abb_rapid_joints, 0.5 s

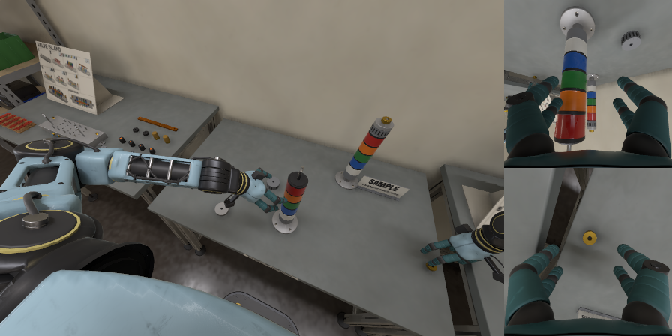R joints 80 52 -119 58 106 -56 -115, 514 -453 74, 1 0 -100, -46 89 -1, 80, tips 19 -48 131, 19 48 131, -19 48 131, -19 -48 131. L joints 52 67 -80 134 36 -44 -51, 429 103 214, 52 -47 -72, 67 74 -1, 81, tips 19 48 131, 19 -49 131, -19 -48 131, -19 48 131. Torso joints 756. Base. Camera 123 31 710, 57 26 -78, 41 -91 0
T_ROB_R: MoveAbsJ [80.4,51.9,-119.1,57.8,105.8,-55.6,-114.6], vmax, fine, tool0;
T_ROB_R: g_MoveTo 80.1;
T_ROB_R: Set_thumb [18.8,-48.0,131.3];
T_ROB_R: Set_index [18.6,48.4,131.0];
T_ROB_R: Set_middle [-18.6,47.7,131.2];
T_ROB_R: Set_ring [-18.6,-47.6,130.9];
T_ROB_L: MoveAbsJ [52.3,66.6,-80.4,134.4,35.7,-44.3,-50.7], vmax, fine, tool0;
T_ROB_L: g_MoveTo 80.6;
T_ROB_L: Set_thumb [18.8,48.3,131.1];
T_ROB_L: Set_index [18.6,-48.5,131.0];
T_ROB_L: Set_middle [-18.6,-47.9,131.3];
T_ROB_L: Set_ring [-18.6,47.6,131.4];
Set_torso [756.0];
Set_base [0.0,0.0,0.0];

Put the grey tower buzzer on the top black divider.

T_ROB_R: g_MoveTo 79.9;
T_ROB_R: Set_thumb [18.8,-48.1,131.3];
T_ROB_R: Set_index [18.6,47.8,130.5];
T_ROB_R: Set_middle [-18.6,47.8,131.6];
T_ROB_R: Set_ring [-18.6,-47.4,131.4];
T_ROB_L: MoveAbsJ [48.6,67.7,-81.0,121.8,34.0,-34.2,-51.5], vmax, fine, tool0;
T_ROB_L: g_MoveTo 80.0;
T_ROB_L: Set_thumb [18.8,48.1,131.2];
T_ROB_L: Set_middle [-18.6,-48.2,131.3];
T_ROB_L: Set_ring [-18.6,47.7,131.0];
Set_base [-0.1,-0.1,0.0];
